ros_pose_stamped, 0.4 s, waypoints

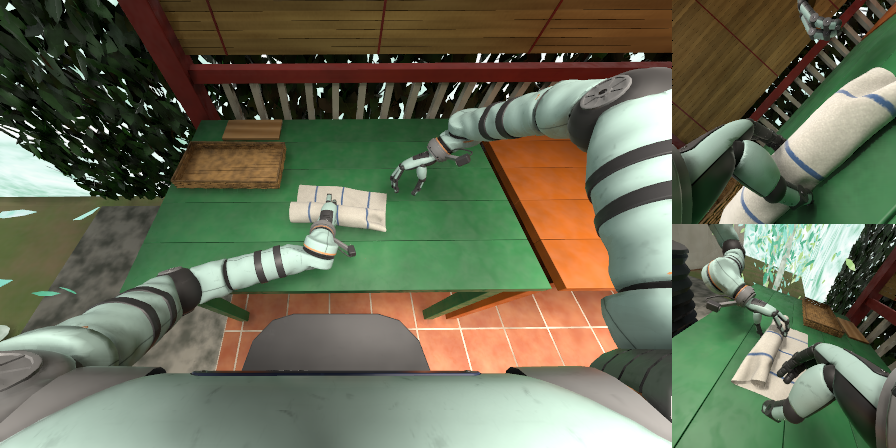R 509 -197 110, -40 8 -91, 27 96 -4, 34, tips 13 16 104, 17 62 105, 4 63 105. L 480 12 32, 50 -4 -87, -86 7 -50, 65, tips 13 -2 105, 17 -80 107, 3 -80 105. Base. Head 0 55. Camera 103 -1 607, 51 0 -86, 0 -100 0
right_pose: {position: {x: 0.5094, y: -0.1974, z: 0.1096}, orientation: {x: -0.139, y: -0.968, z: -0.010, w: 0.210}}
right_gripper: {position: 0.0338}
right_thumb: {thumb_x: 0.0127, thumb_y: 0.0160, thumb_z: 0.1043}
right_index: {index_x: 0.0174, index_y: 0.0622, index_z: 0.1054}
right_middle: {middle_x: 0.0037, middle_y: 0.0625, middle_z: 0.1049}
left_pose: {position: {x: 0.4795, y: 0.0118, z: 0.0320}, orientation: {x: -0.656, y: 0.709, z: -0.192, w: 0.174}}
left_gripper: {position: 0.0647}
left_thumb: {thumb_x: 0.0131, thumb_y: -0.0024, thumb_z: 0.1045}
left_index: {index_x: 0.0173, index_y: -0.0795, index_z: 0.1070}
left_middle: {middle_x: 0.0032, middle_y: -0.0798, middle_z: 0.1052}
base: {forward: 0.0000, left: 0.0000, turn_left: 0.000}
head: {pan: 0.000, tilt: 0.959}

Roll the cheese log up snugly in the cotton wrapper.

right_pose: {position: {x: 0.5097, y: -0.1979, z: 0.1093}, orientation: {x: -0.142, y: -0.966, z: -0.009, w: 0.217}}
right_gripper: {position: 0.0341}
right_thumb: {thumb_x: 0.0127, thumb_y: 0.0154, thumb_z: 0.1043}
right_index: {index_x: 0.0176, index_y: 0.0635, index_z: 0.1052}
right_middle: {middle_x: 0.0039, middle_y: 0.0632, middle_z: 0.1048}
left_pose: {position: {x: 0.4773, y: 0.0123, z: 0.0319}, orientation: {x: -0.647, y: 0.701, z: -0.221, w: 0.203}}
left_gripper: {position: 0.0573}
left_thumb: {thumb_x: 0.0131, thumb_y: -0.0102, thumb_z: 0.1045}
left_index: {index_x: 0.0173, index_y: -0.0869, index_z: 0.1050}
left_middle: {middle_x: 0.0032, middle_y: -0.0722, middle_z: 0.1052}
base: {forward: 0.0001, left: -0.0006, turn_left: 0.000}
head: {pan: -0.001, tilt: 0.959}
